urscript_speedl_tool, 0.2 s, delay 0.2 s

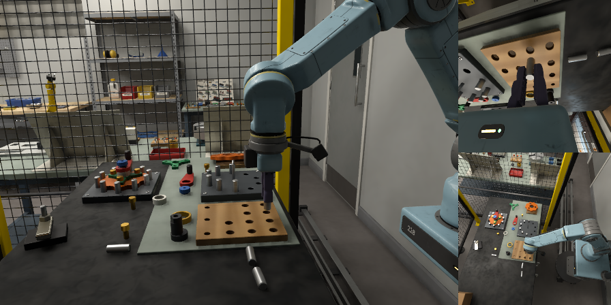R 66 246 581, 0 100 0, 6 0 -100, 13. Base. Camera 318, -1 27 96, 100 3 0

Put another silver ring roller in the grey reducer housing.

speedl(in_tool([-0.009, -0.171, -0.003, 0.00, 0.00, 0.00]), a=5)
rq_move(255)
set_base([0.000, 0.000, 0.00])
